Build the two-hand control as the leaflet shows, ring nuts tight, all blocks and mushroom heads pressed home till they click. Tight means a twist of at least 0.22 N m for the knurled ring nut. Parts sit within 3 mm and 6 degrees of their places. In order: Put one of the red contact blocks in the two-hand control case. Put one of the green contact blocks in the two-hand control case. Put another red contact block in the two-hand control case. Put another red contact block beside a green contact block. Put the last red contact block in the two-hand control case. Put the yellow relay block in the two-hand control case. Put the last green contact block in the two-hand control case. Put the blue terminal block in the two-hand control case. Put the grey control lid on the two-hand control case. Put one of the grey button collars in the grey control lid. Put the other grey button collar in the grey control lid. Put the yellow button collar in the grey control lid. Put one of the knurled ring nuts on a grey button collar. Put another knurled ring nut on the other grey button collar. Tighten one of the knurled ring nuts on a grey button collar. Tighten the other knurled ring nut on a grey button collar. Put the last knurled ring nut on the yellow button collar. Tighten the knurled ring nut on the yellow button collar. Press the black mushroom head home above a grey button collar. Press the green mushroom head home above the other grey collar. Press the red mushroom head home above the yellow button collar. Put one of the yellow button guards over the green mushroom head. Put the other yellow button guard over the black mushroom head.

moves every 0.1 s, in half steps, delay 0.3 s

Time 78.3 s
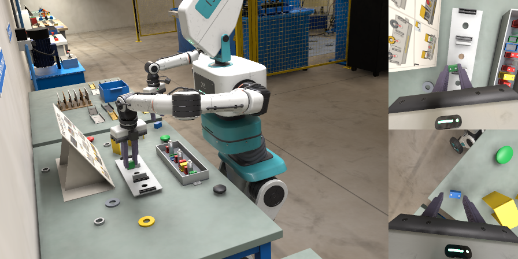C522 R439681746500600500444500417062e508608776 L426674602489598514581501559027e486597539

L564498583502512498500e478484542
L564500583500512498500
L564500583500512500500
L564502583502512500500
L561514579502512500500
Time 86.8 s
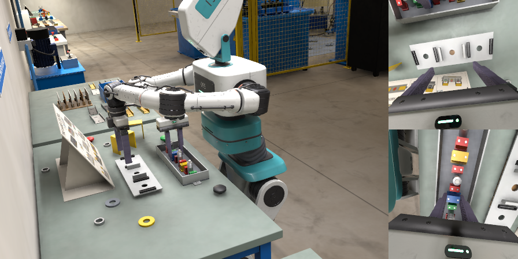C522 R466688642500600500407500463039e426625705 L418669607500600500537500407124e474601557

R504520497
R502522500
hold
R500508500
R500496500
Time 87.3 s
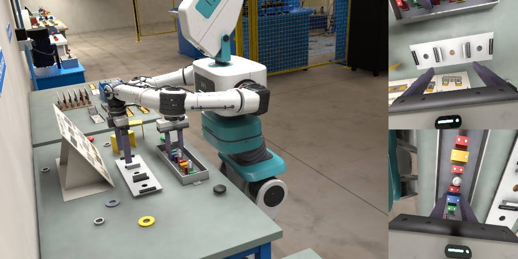C522 R466689642499600500407500463039e426626705 L418668607500600500537500407124e474601557

R500492500
hold
L500498500
hold
R500492500500500500512
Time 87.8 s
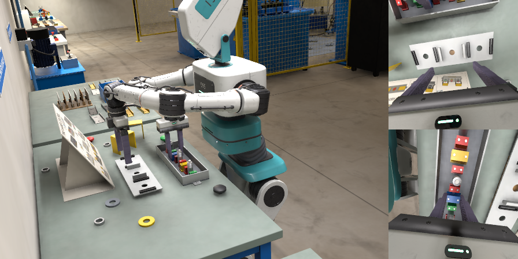C522 R466689642500600500407500463039e426626705 L418669607500600500537500407124e474601557

hold
hold
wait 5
R500496502
R500472502
R496442503
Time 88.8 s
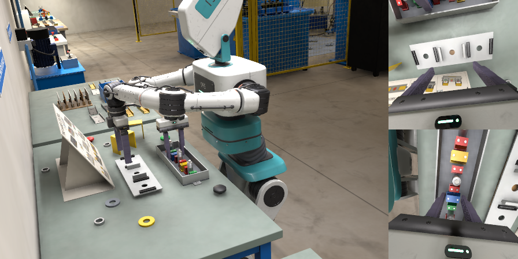C522 R466688641499600500407499463051e426625705 L418668607500600500537500407124e474601557

R480428513500496500500
R457428525500494498525
R435450539502492498500
R421476547502490500500
R413492553500490500500
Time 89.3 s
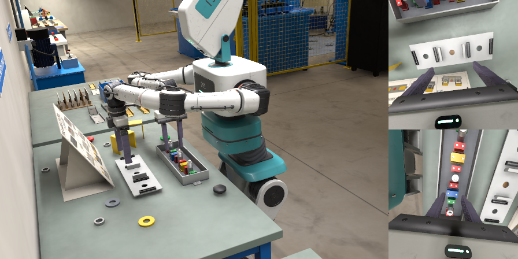C522 R464677643499600500407499462051e425619707 L418669607500600500537500407124e474601557

R411496553500490500500
R411498553502490502500
R411500553502490502500 L504502501
R411500553500490502500 L526516510
R411498553500490502500 L548530519e509506478
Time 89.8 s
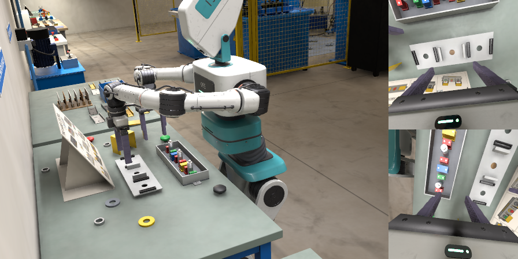C522 R442669655501600499411501454076e431616729 L418668607500600500537500407124e474601557

R413498553500490502500 L545540517500502500500e507510481
R413500551500490502500 L528540510e502514489
R411500551500490502500 L513532506e500510498
R411500553500490502500e506494509 L504520501e500510498
R413498553500490502500e504492501 Le500504500
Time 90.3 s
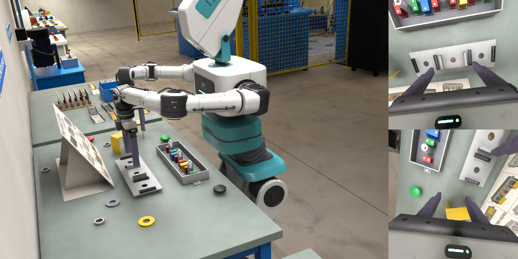C522 R418669670501600500416501446076e437617741 L426674610500600500537500407124e476603554

R413498551500488502500e497496496 L500502500
R411498549500488502500e492494489
R411498549501490504500
R411498551503490504500
R411498551500490502500
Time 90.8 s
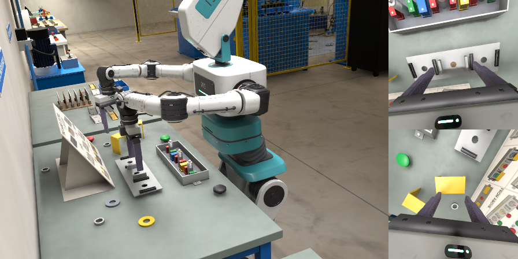C522 R396669683501600499421501438076e438616743 L428679611500600500536500407124e476604553

R409498549500490502500
R410498547501490504500
R422498541501490504500
R431498537503492504500
R457498523
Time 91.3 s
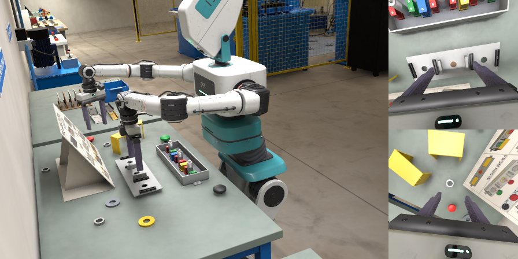C522 R369668699502600499428501430076e433614734 L428679611500600500536500407124e475604553

R483498505
L500500500
hold
hold
hold
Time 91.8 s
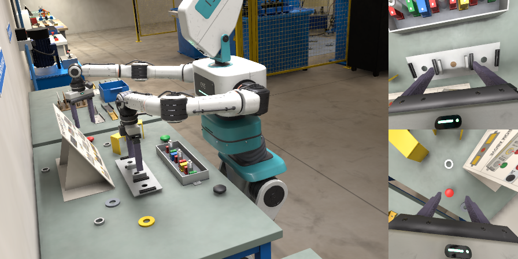C522 R355668707501600500432500426076e428611720 L428679611500600500536500407124e475604553

L498516498500498500500
L495532497
L498536498500498500500
L498530500
L500518500
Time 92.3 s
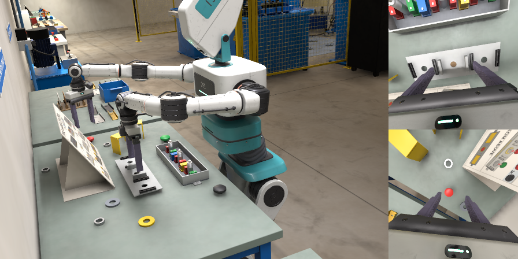C522 R355668707500600500432500426076e428611720 L427681611500600500537500407124e475605553

hold
hold
L500500500500500500470
hold
hold
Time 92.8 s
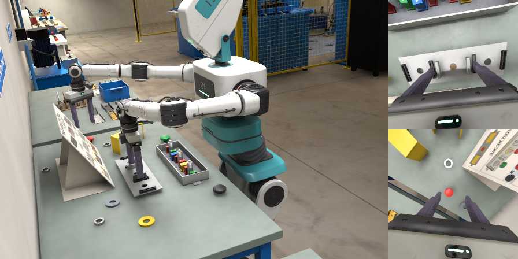C522 R354668707500600500432500426076e428611720 L427687610500600500538500407124e475609554

hold
hold
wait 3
R480506503505486507500 L509472505
R459514507510474513500 L524446508
R452516506513472516500 L548440519
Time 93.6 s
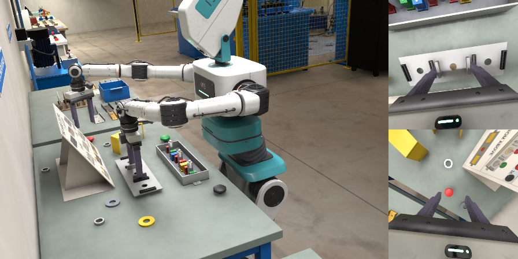C522 R354668707500600500432500426076e428611720 L427687610500600500538500407106e475609553

R450514504513472518500 L571448527e512460488
R450514504511472520500 L585458535
R450514504509472521500 L587466537
R450518506507472519500 L589470536
R452520502507472519500 L591472536e503474506
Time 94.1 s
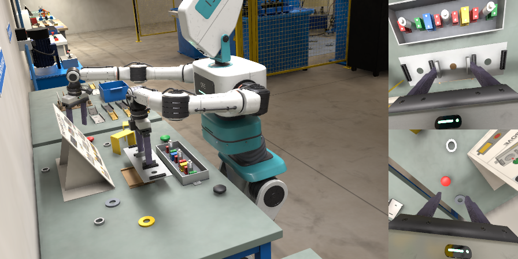C522 R343672708486599508451500413076e427612716 L439674615499600500538500407106e477602551

R454522501507470521500 L591478536e502472510
R460526500505472521500 L587486537e497480517
R470532501503478518500 L563506528e494494513
R482534501500486512500 L535526515
R490528500499494506500 L515528506
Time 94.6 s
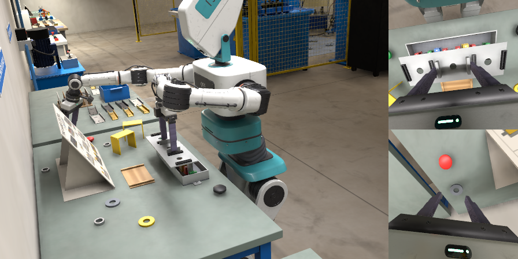C522 R330677709466594509477501403076e427616717 L464668625499600500538500407106e479594551

R496520499500498502500 L505518503
L500508500
L500502500
hold
hold
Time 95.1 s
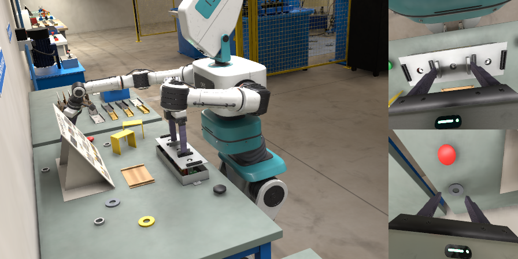C522 R327685709458591506486500401076e428621721 L471673628500600500538500407106e477596554

hold
R499514496 L500500498
R497528492 L500504498
R496532490 L500508498
R499528494 L500512500
R500518498 L500516500
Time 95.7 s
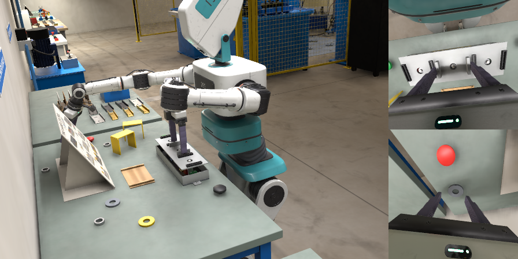C522 R327687708458591506486500401076e428622721 L471673628500600500538500407106e477596554

L500522500
R500500500 L500524500
L500522500
L500514502
hold
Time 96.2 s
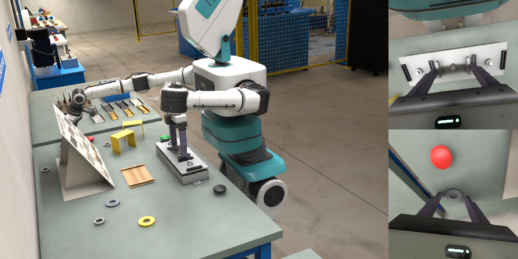C522 R326692707458591506486500401076e428624718 L471678628500600500538500407106e476598554

R500500500500500500466 L500506500
hold
hold
hold
hold
hold
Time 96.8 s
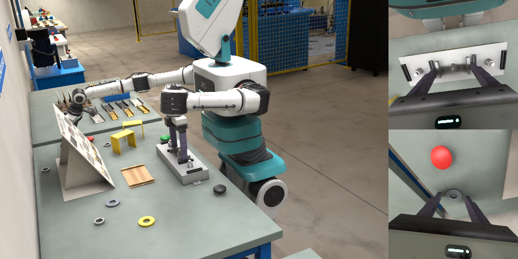C522 R326691707458591506486500401076e428624718 L471680628500600500538500407106e476600554

hold
hold
L500508500500500500511
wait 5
R500482500 L498486498
R500446500e500472510 L495454495
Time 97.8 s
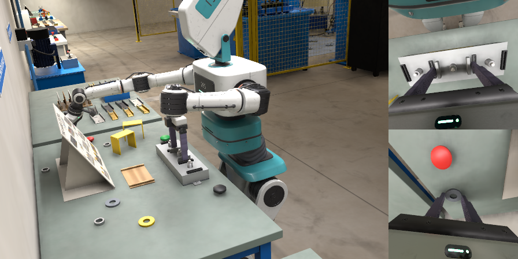C522 R326691707458591506486500401052e428624718 L471681628500600500538500407117e476600554

R502414500500502500500e498456511 L480442475500498500460
R504398501500506500500e497450505 L453462445500494500500
R515398495500512498500e502454512 L433486424500490500500
R536408486500518498500e510458527 L428502418500490500500
R563432478500522500500 L428508416500492500500e531516454
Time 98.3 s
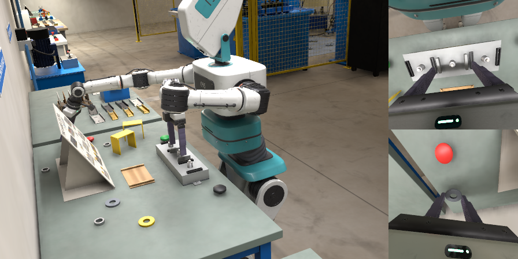C522 R326681707458590506486500401052e428619720 L469673626500600500538500408117e478596552

R588460468500522498500 L428508416498492502500
R601486463500520498500 L428510418498490502500
R603500461500522498500 L428512418498490500500
R603504459499522496500 L426510417498490502500
R605502461499522496500 L428512416498492502500e508508489
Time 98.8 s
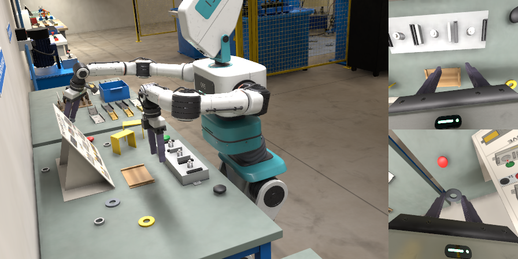C522 R340659702459590513470500405052e432609731 L450672603500600501546500411077e486599538

R605502461499522496500 L428510416500492502500
R605504461499522496500 L426510419498490502500
R605504459500522498500 L426514419498490500500
R604502457500520498500 L426516421498492500500
R604502457499520496500e491480481 L438526431498492502500
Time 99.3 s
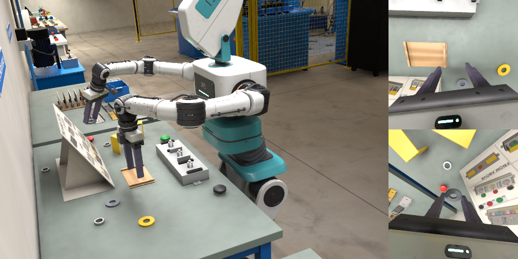C522 R368658692462590521451499413052e436610739 L430675580500600501554501416077e489603534

R605504459499522496500e490458473 L456540452e486520516
R607502458499522496500e488448465 L476542476498498502500e490516514
R607502458499522496500e489444457 L489530492
R607502458500522498500e490440449 L496518501
R607502458500522498500e494430438 L498506502
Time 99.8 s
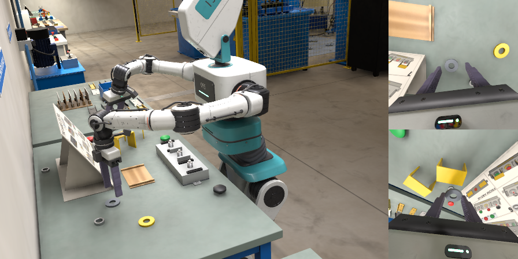C522 R397659681467590527435499424052e435605735 L413682561501600501560500420077e484609538

R607502458499522496500e501422429
R607502458499522496500e506424422
R609502458499522496500e505444418
R609502458499522496500e500468415
R603514459499522496500e500482411
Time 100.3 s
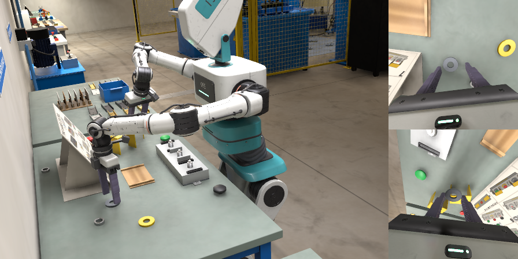C522 R423659671472590533422499437052e433587721 L411686560500600500560500420077e483611539

R599532460500522498500
R578552469500518498500
R545566480499512496500
R521560493497508496500
R508538497
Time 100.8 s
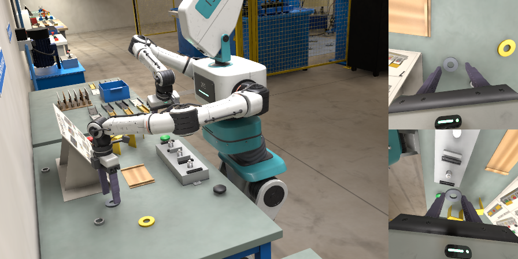C522 R454662659480590539410499457052e434578696 L411686560500600500560500420077e483611539

R504518497
hold
R500502500
hold
hold
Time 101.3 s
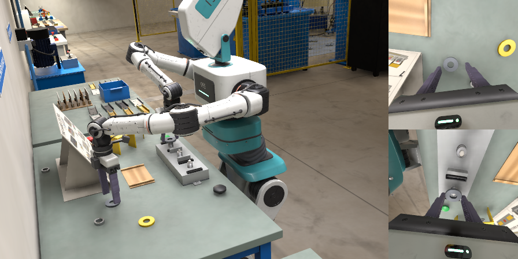C522 R460674656484591539407500463052e432584687 L411686560500600500560500420077e483611539

hold
R500502498 L499514506
R499504496 L496528513
R499508496 L496532511
R502512498 L499528504
R502518500 L500516502
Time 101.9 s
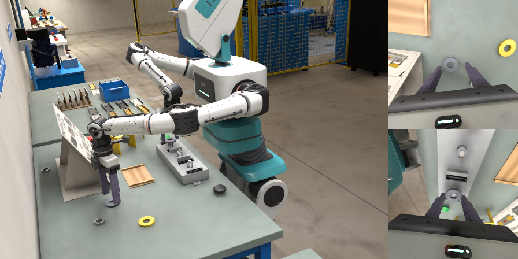C522 R460674656484591539407500462052e431584687 L411687560500600500560500420077e483611540

R500520500 L500506502
R498522500
R500520500
R500512500
hold
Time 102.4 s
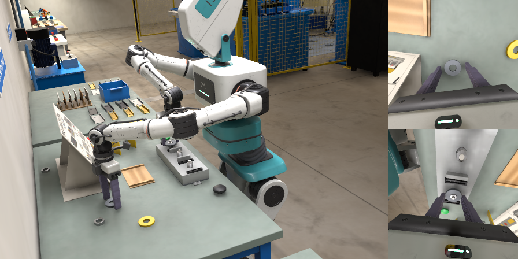C522 R460678656484591539407500462052e431587685 L411693562500600500560500420077e482614541

L500500500500500500465
hold
hold
hold
hold
hold
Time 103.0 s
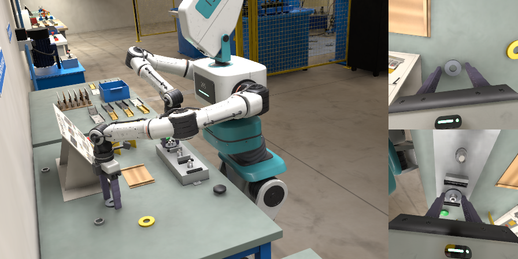C522 R460680656484591539407500462052e430588685 L411693562500600500560500420077e482614541

hold
hold
R500506500500500500513
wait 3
R500504500
hold
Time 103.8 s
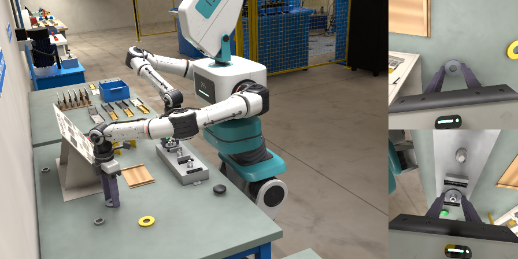C522 R460680656484590540407500462052e431588684 L411693562500600500560500420053e482614541

R500482500e505482505 L507486505500496500500
R500450500e511464516 L520462511500490500500
R499438508500506500500 L542450522500480500500
R496448523500518500500 L564454534502472500500e532464462
R489464534498528498491 L576466542502468500500
